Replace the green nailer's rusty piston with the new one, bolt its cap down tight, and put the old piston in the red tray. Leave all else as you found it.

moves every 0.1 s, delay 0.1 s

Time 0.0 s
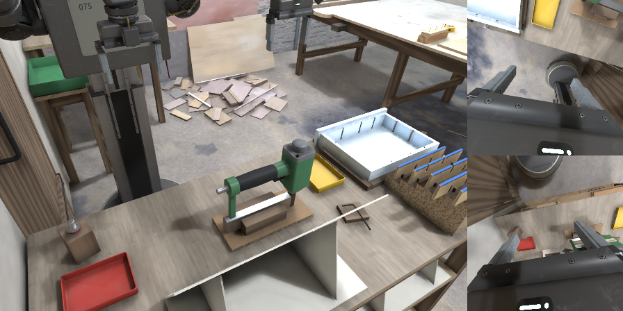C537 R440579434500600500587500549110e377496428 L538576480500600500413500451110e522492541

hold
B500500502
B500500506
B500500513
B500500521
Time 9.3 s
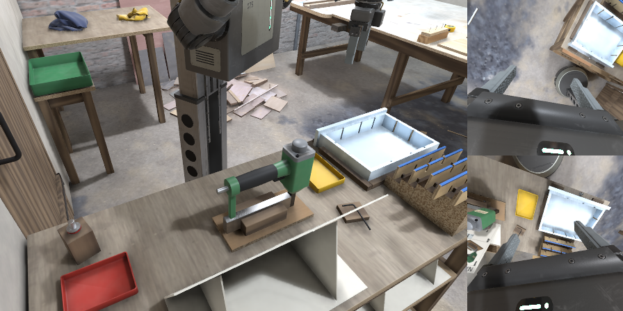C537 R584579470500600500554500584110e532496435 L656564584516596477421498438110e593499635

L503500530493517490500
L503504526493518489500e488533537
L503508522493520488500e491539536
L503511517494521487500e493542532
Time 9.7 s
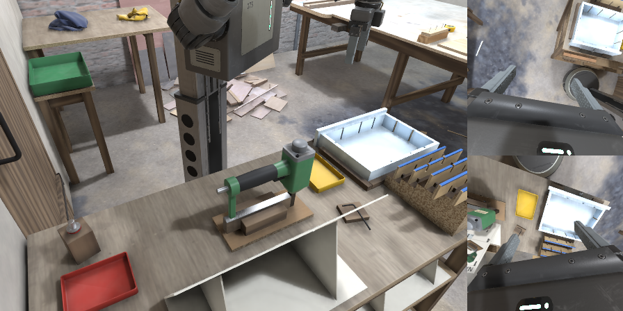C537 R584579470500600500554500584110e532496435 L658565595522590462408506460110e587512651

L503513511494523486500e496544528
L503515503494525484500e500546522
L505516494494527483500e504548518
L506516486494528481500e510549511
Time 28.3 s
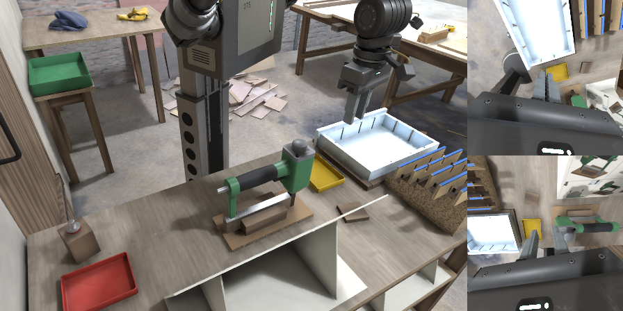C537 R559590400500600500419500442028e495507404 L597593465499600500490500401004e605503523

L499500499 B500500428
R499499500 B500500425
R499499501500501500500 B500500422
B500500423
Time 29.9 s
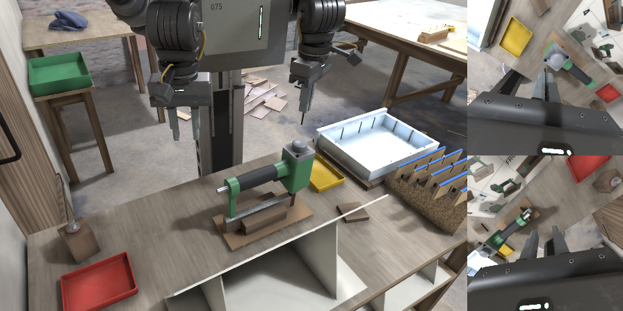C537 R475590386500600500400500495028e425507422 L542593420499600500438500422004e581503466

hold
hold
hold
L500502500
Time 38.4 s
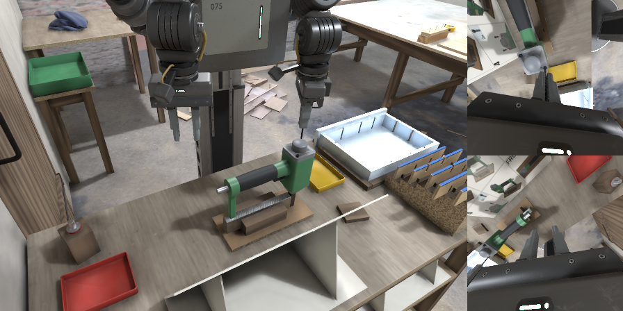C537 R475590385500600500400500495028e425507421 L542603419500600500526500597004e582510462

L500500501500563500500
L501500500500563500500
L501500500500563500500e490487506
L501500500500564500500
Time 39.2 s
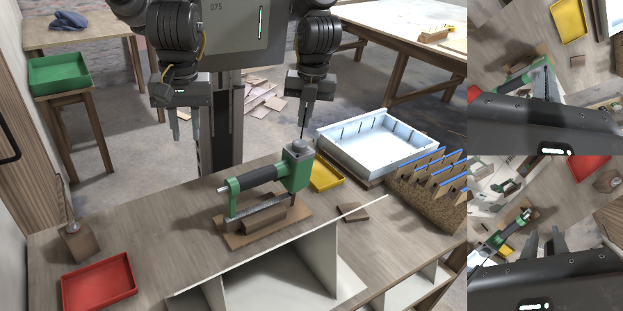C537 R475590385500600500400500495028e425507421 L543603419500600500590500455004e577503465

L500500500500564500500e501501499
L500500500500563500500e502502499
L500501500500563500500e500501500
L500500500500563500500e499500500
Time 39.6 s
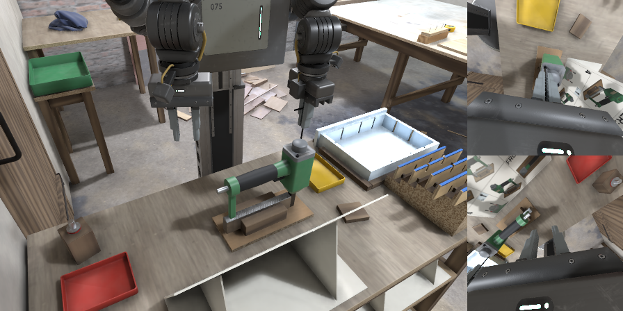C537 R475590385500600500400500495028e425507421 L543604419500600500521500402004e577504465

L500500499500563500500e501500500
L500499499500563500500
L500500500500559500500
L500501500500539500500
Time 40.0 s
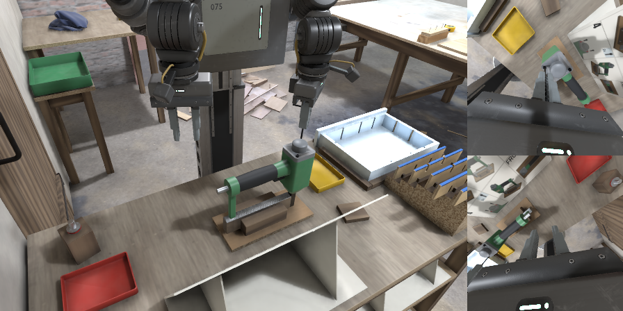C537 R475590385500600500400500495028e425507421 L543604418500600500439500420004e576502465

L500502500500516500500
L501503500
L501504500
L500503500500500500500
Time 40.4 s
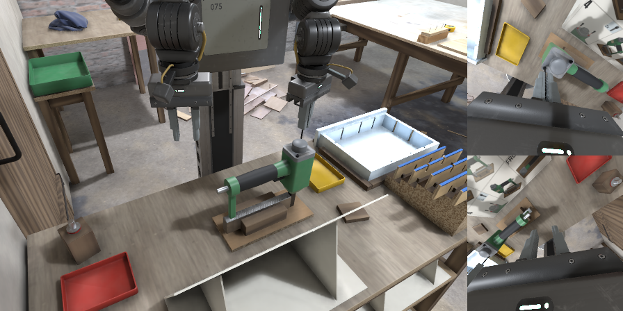C537 R475590385500600500400500495028e425507421 L543604419500600500429500430004e575502465

hold
hold
L500500500500477500500
L500500500500454500500
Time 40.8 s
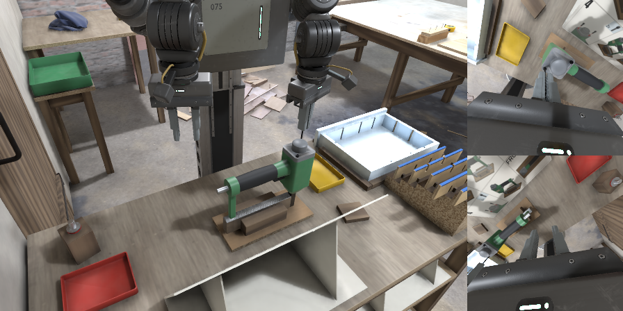C537 R475590386500600500400500495028e425507421 L543605419501600500436501423004e575503465

L500501500500442501500
L500501500499441501500
L499501501499441500500
L499501500500440500500
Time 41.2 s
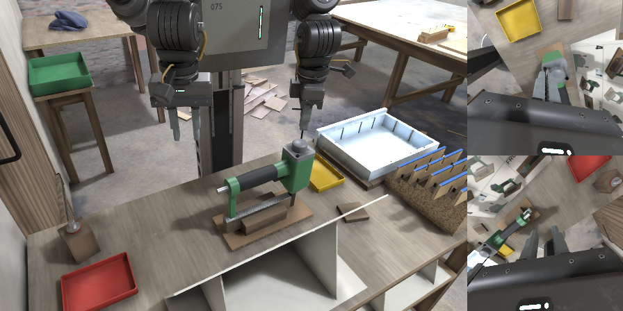C537 R475590386500600500400500495028e425507421 L543605419501600500513500401004e580508463

L499501500500441501500
L499501500500440501500
L499501500499441501500e508510496
L498501500499441500500
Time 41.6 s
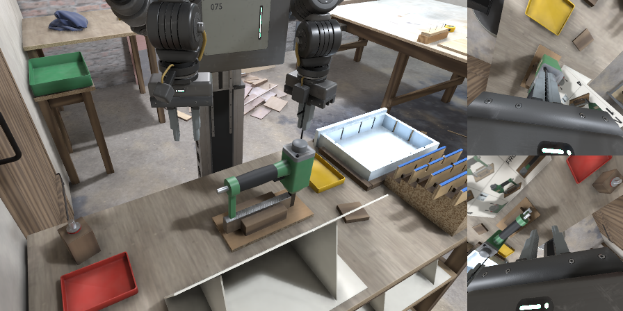C537 R475590386500600500400500495028e425507421 L543605419500600501582500443004e583513461

L498501500499442500500
L498501500500441500500
L499501500500441501500
L499501500500440501500e505506499
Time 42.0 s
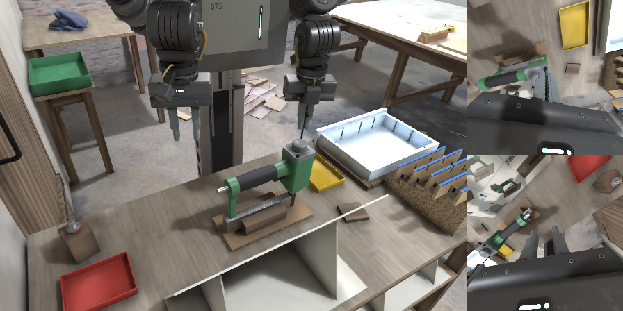C537 R475590385500600500400500495028e425507421 L542605419501600500598499522004e586517459

L499501500500441501500e502502500
L499501500500441500500e501502500
L499501499500441500500e500500500
L500501499500441500500
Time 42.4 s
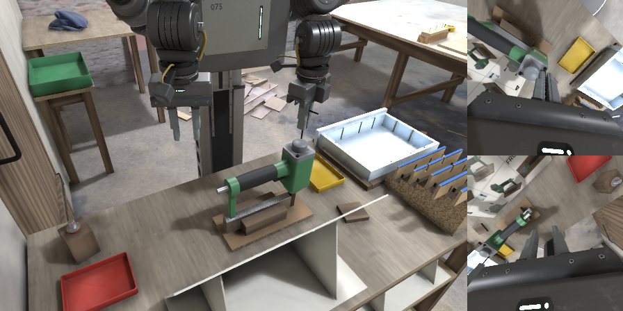C537 R475590386500600500400500495028e425507421 L542605419500600500550500587004e586517459

L500501499500442500500e499499500
L500501499500441500500
L500501500500441500500e500499501
L500500500500441500500e500499500
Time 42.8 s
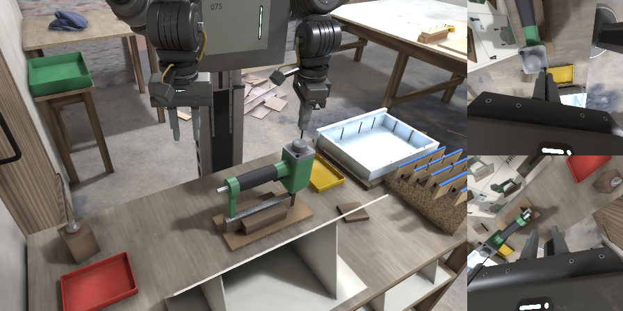C537 R475590386500600500400500495028e425507421 L542605419500600500471500596004e586518459

L500500499500440500500e500500500
L500500499500442500500e499500500
L500500500500452500500
L500500500499465500500
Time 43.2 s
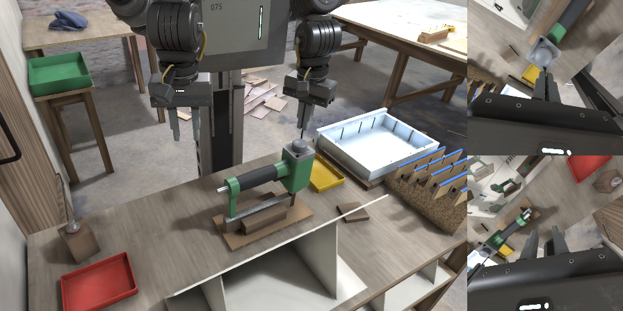C537 R475590386500600500400500495028e425507422 L542605418500600500412500547004e586518459

L500497500500481500500
L500495500500497501500
L499495500500524500500e497490504
L499497500499548500500e494486505
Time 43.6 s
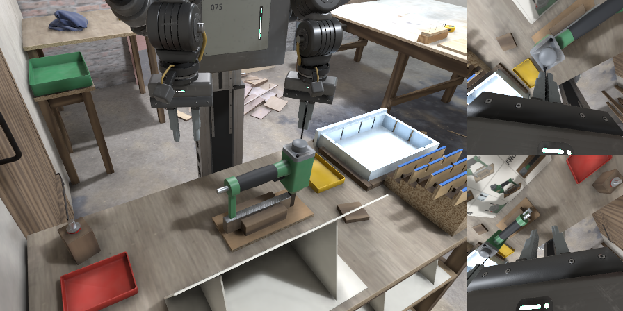C537 R475590385500600500400500495028e425507422 L542604418500600500410500543004e586517459

L499499501500560500500
L500499501500562500500
L500500500500563500500
L501500500500564500500
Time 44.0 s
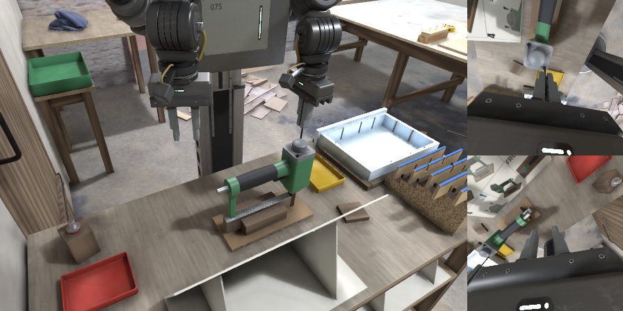C537 R475590385500600500400500495028e425507422 L542603418500600500474500597004e584513461

L500500501500564500500
L500499502500563500500
L500499501499563500500e492487506
L500499501500564500500
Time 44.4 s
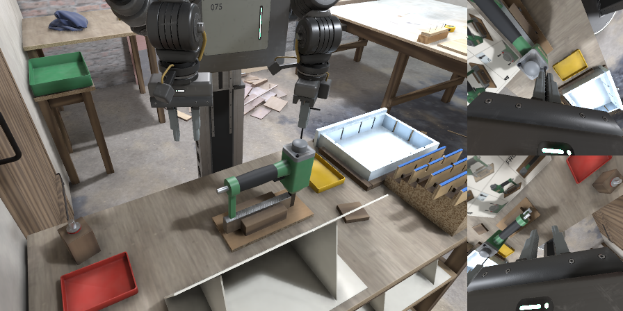C537 R475590385500600500400500495028e425507422 L542603419500600500559500581004e581508463

L501499500500563500500
L501500500500563500500
L501500500500563500500
L501500500500564500500e495493503
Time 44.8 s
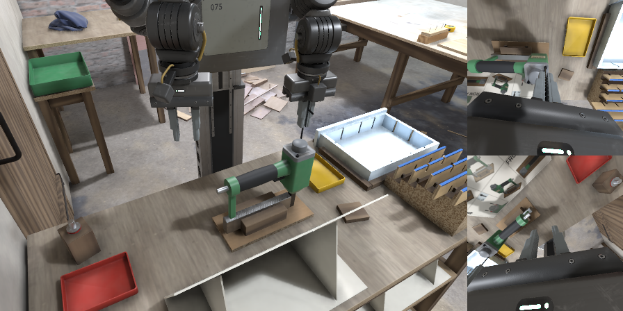C537 R475590385500600500400500495028e425507422 L542603419500600500600500506004e578504464

L501500500500564500500e499498501
L500500501500563500500
L500500500500564500500e501501500
L500499499500563500500
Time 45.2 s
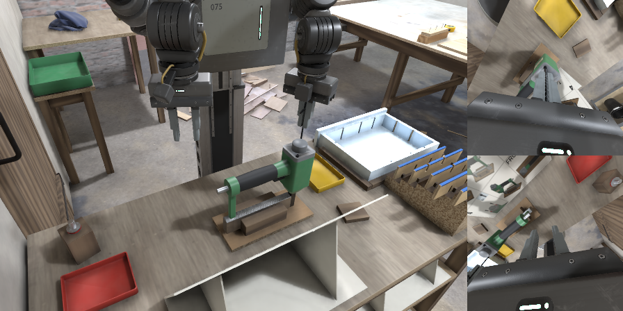C537 R475590385500600500400500495028e425507421 L542603419500600500567500426004e577503465

L500500499500563501500e502501499
L500500500500563500500e500500500
L500500500500563500500e502502499
L500500500500564500500
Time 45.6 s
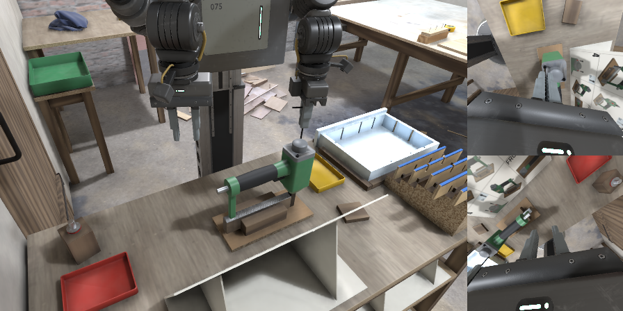C537 R475590385500600500400500495028e425507421 L543603419500600500485500401004e577503465

L500500499500563500500
L499500500500559500500
L499501500500539500500
L500502501
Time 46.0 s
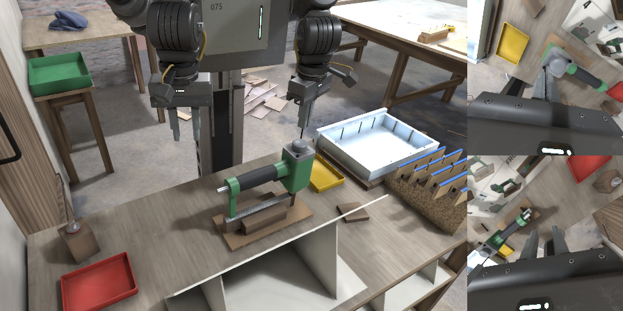C537 R475590385500600500400500495028e425507421 L542604418500600500421500439004e574501466

L501504500500503500500
L502504500
L501504500
hold
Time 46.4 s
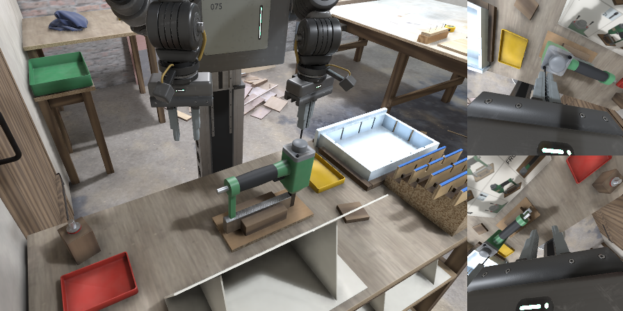C537 R475590386500600500400500495028e425507421 L542604418500600500419499441004e574501466

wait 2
L501502500
L501501500
L502501500
L503501501
hold
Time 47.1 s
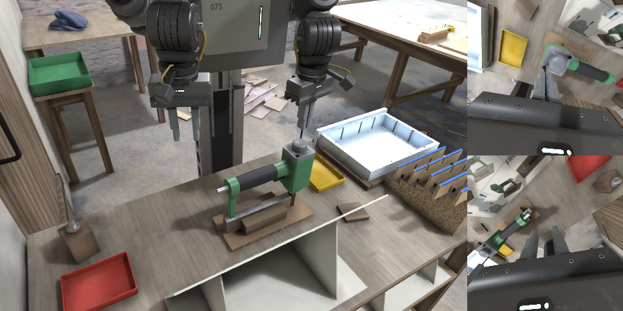C537 R475590385500600500400500495028e425507421 L543604418500600500419500441004e574501466

L502501500
L501502500
L500503500
hold
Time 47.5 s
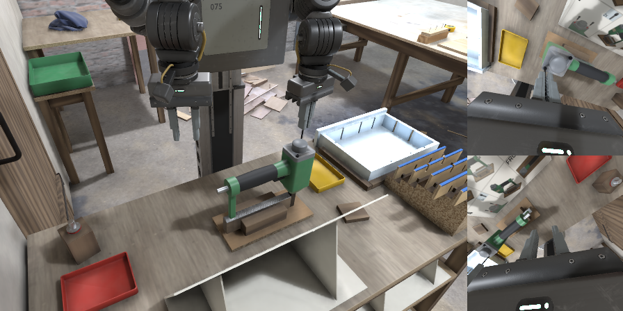C537 R475590386500600500400500495028e425507421 L543604419500600500419500441004e574501466

hold
hold
hold
L500501501500476500500
L500501501500453500500
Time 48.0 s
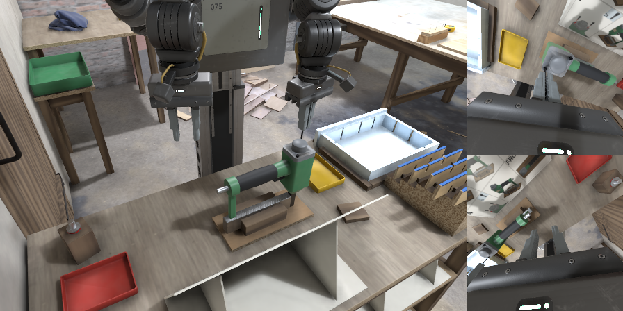C537 R475590385500600500400500495028e425507421 L543605419500600500421500439004e575502465

L500501501500440500500
L500501501501440501500
L500500500500439501500
L500500500500439500500
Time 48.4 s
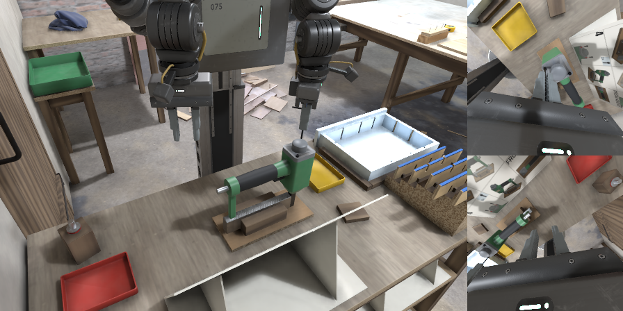C537 R475590385500600500400500495028e425507421 L543605419500600500490500401004e579507463

L500500500500439500500
L500500500500439500500
L499500500500439500500
L499501500499439500500e507511496
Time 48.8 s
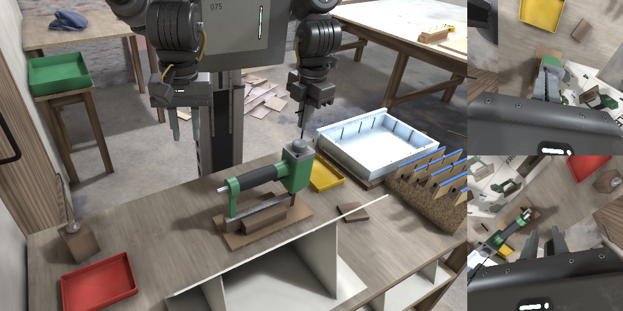C537 R475590385500600500400500495028e425507421 L543605419500600501568500427004e583512461

L499501500499439500500
L499501500499440500500
L499501500500440500500
L499501500500440501500e506510496
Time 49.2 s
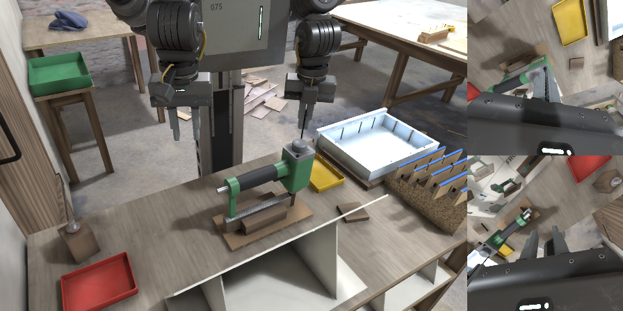C537 R475590386500600500400500495028e425507422 L542605419501600500600499503004e586517459

L499501500500440501500e502502499
L499501500500439500500
L499501500500440500500e499500500
L500501499500439500500e500500500
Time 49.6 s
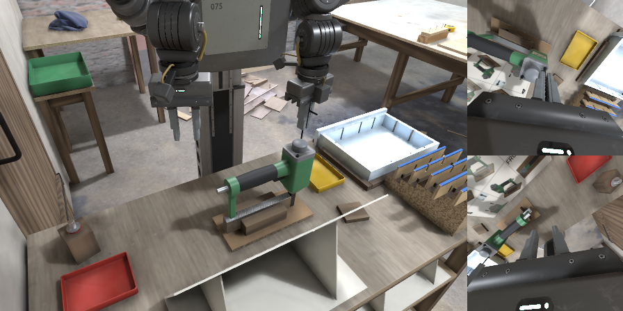C537 R475590386500600500400500495028e425507421 L542605419500600500564500577004e586518459

L500501499500440500500e500499501
L500501500500439500500e500501500
L500501500500439500500e501503499
L500501500500439500500e500500500
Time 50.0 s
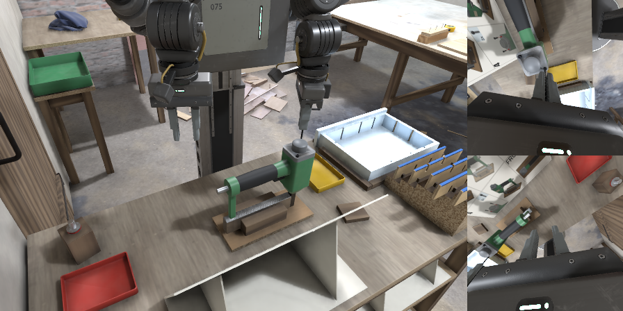C537 R475590386500600500400500495028e425507422 L542605419500600499485500599004e587518459

L500501500500438500500e499500499
L500501500500441500500e498497501
L500500500500451500500
L500500500501463500500
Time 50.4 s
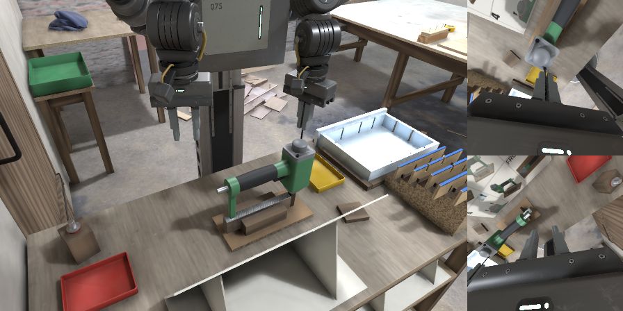C537 R475590386500600500400500495028e425507421 L542605419500600499417501556004e586517459

L500497500501479501500
L500495500500497501500
L500494500499524500500e498489505
L500496501499548500500e494486505
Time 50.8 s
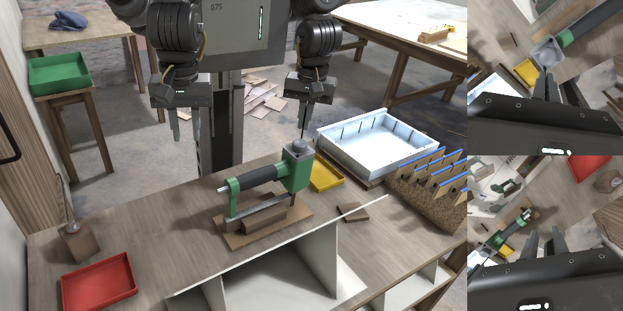C537 R475590385500600500400500495028e425507422 L542604418500600500407500538004e586517459

L499499501500561500500e495489504
L499500500500563500500
L500500500500562500500
L501500501500563500500
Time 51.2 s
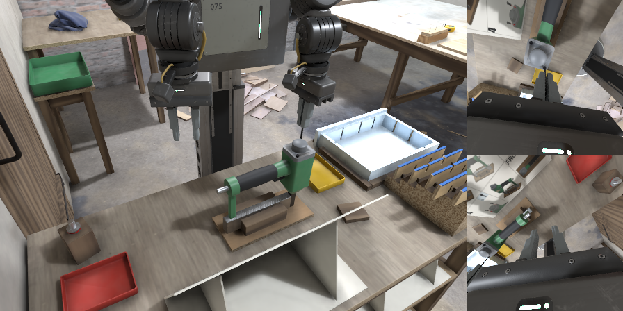C537 R475590385500600500400500495028e425507421 L542603419500600500465500594004e584512461

L500500502500564500500
L500499501500563500500e491487506
L500499501499563500500
L500500501500563500500
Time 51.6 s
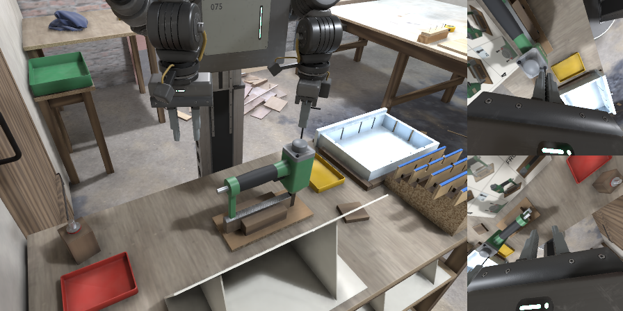C537 R475590386500600500400500495028e425507422 L542603419500600500551500586004e581508463

L501500500500563500500
L501500500500562500500e489487506
L501500501500564500500e493491504
L500499501500564500500
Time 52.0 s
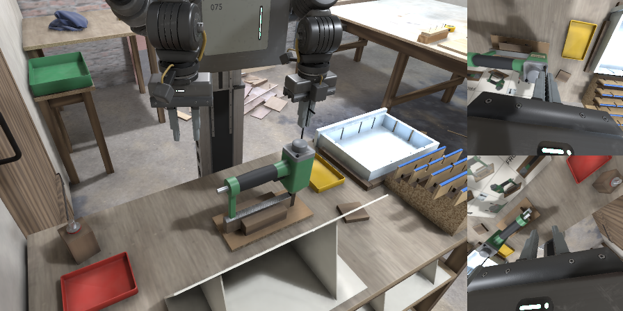C537 R475590385500600500400500495028e425507421 L543603419500600500599500516004e577504465

L500500500500563500500e501500500
L501500499500563500500
L501500499500564501500e502502499
L501500499500563500500e502502499
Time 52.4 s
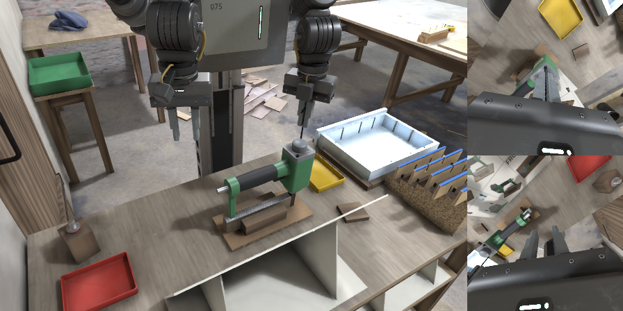C537 R475590385500600500400500495028e425507421 L543603419500600500574500433004e577503465

L500500500500563500500
L500500500500564500500e498499501
L500499500500564500500e502502499
L500499499500563500500
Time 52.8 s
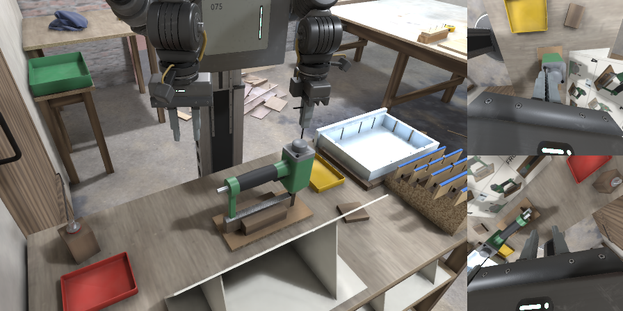C537 R475590385500600500400500495028e425507422 L543603419500600500494500400004e577504465

L500499499500563500500
L500500500500560500500
L499501501500539500500
L499502500
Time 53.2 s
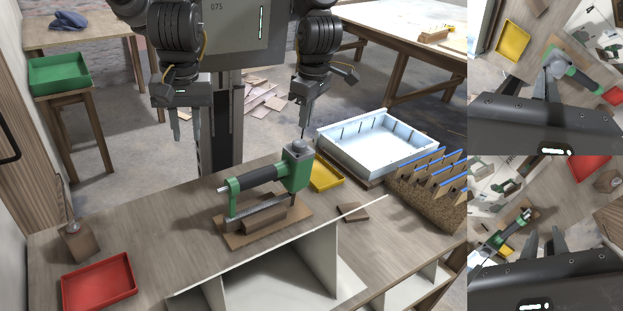C537 R475590385500600500400500495028e425507421 L543603418500600500422500437004e574501466

L500503500500503500500
L501504500
hold
hold
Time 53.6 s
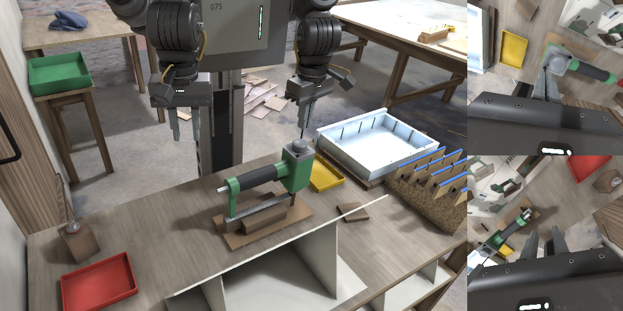C537 R475590385500600500400500495028e425507421 L543604418500600500418500442004e574502466

L500500500
hold
L500500500
L500500500500488500500
L500500500500465500500
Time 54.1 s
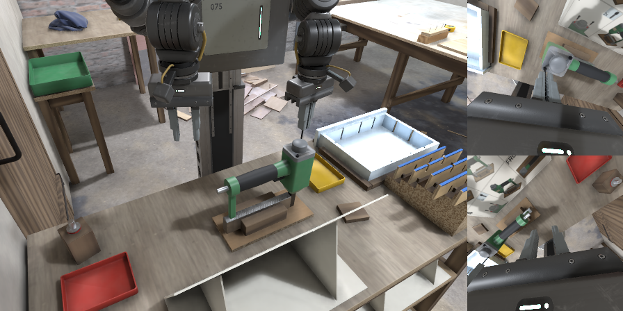C537 R475590385500600500400500495028e425507421 L543605418500600500422500438004e574502465

L500500500500447500500e517516493
L500500501500440500500
L500500501500440501500
L500500501499439501500
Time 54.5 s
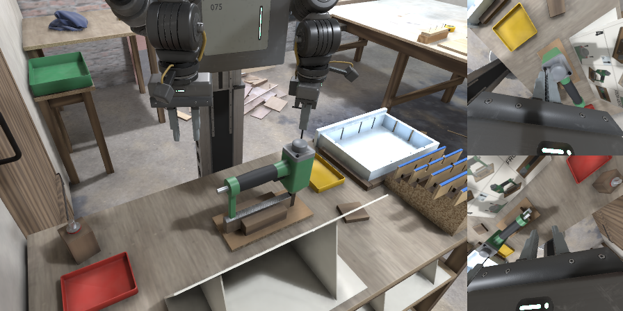C537 R475590385500600500400500495028e425507422 L543605419501600500488501401004e580508463

L500501501499439500500
L500501501500440500500
L500501501500439501500
L500501501500439501500
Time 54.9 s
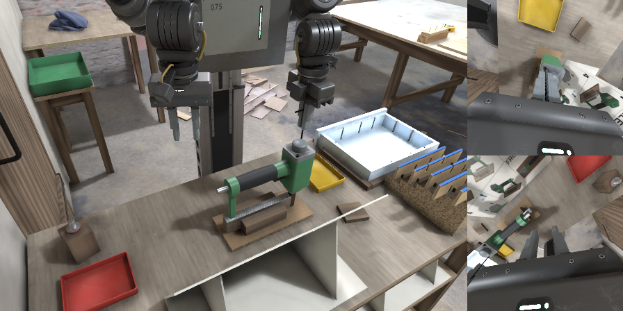C537 R475590385500600500400500495028e425507422 L543605419500600500567500426004e584513461

L500501501500439500500e504507497
L499501500500439500500
L499501500500439500500
L500501500500440500500e504509497
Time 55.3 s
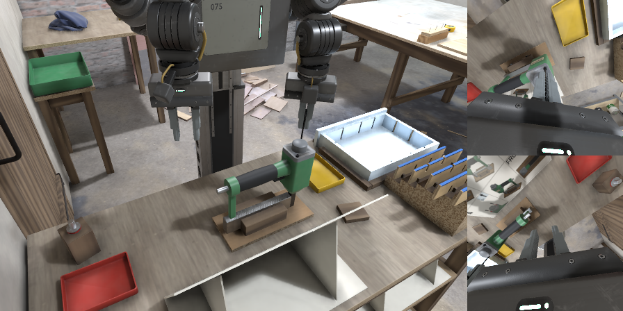C537 R475590386500600500400500495028e425507421 L542605419500600500600500491004e586515460

L500501500500439500500e502505498
L500501500500439500500e498498500
L500501500500439500500
L500501500500440500500e498499500
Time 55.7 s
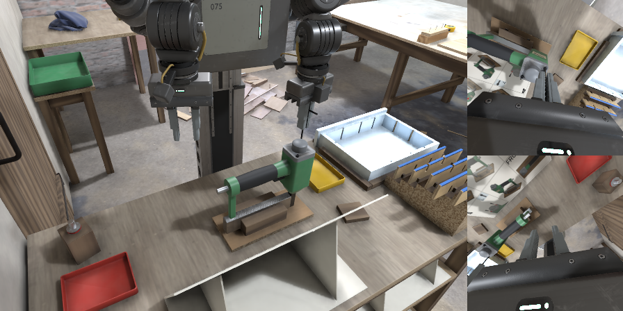C537 R475590386500600500400500495028e425507421 L542605419500600499564501577004e587518459

L500501499501439500500e498499500
L500501499501439500500e498499500
L500501500500439500500e499501499
L500501500500440500500
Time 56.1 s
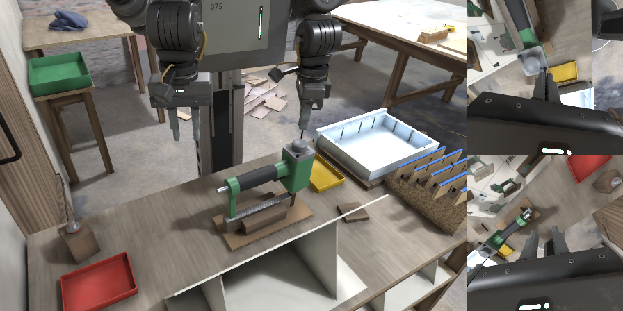C537 R475590385500600500400500495028e425507421 L542605419500600500484500599004e586517459

L500501500500440500500e499500500
L501501499501439500500e498499500
L501501500500446500500e497496501
L501501500500456500500
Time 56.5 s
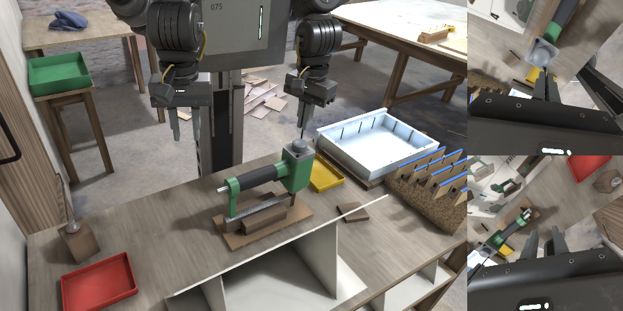C537 R475590386500600500400500495028e425507421 L542604418500600500417500556004e586517459

L501500500500472500500e499499500
L501497500501487500500
L501495500500510500500
L500495500500536499500
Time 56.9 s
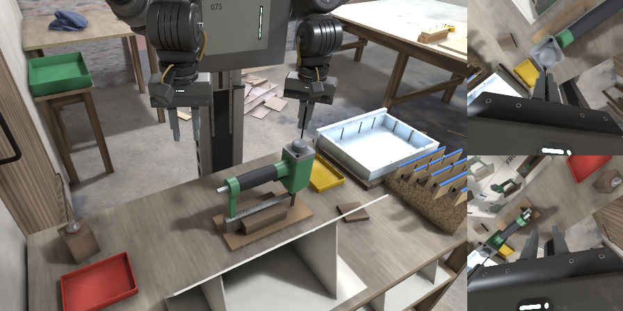C537 R475590385500600500400500495028e425507421 L542604418499600500408499539004e586516459

L500496500499555499500
L499499501500563500500
L500500501500564500500
L499500500500564500500
